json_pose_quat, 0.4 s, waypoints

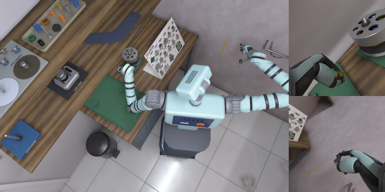R 440 -317 1163, 26 2 -97, 96 8 26, 0, tips 28 65 80, 24 92 102, 4 34 54. L 317 529 953, 0 0 -100, -45 -89 0, 6, tips 13 -25 104, 13 -50 105, 6 -38 53. Base. Camera -359 153 2351, 33 12 -93, 12 -99 -8
{"right": {"position": [0.440, -0.317, 1.163], "rotation": [0.089, 0.670, 0.731, 0.094], "gripper": 0.000, "thumb": [0.028, 0.065, 0.080], "index": [0.024, 0.092, 0.102], "middle": [0.004, 0.034, 0.054]}, "left": {"position": [0.317, 0.529, 0.953], "rotation": [0.002, 0.973, -0.229, -0.001], "gripper": 0.006, "thumb": [0.013, -0.025, 0.104], "index": [0.013, -0.050, 0.105], "middle": [0.006, -0.038, 0.053]}, "base": [0.000, 0.000, 0.000]}

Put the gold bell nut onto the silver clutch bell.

{"right": {"position": [0.441, -0.317, 1.162], "thumb": [0.028, 0.065, 0.079], "index": [0.024, 0.091, 0.102]}, "left": {"position": [0.431, 0.511, 0.991], "rotation": [0.000, 0.969, -0.248, 0.001], "gripper": 0.000, "thumb": [0.014, -0.035, 0.101], "index": [0.014, -0.041, 0.102]}}
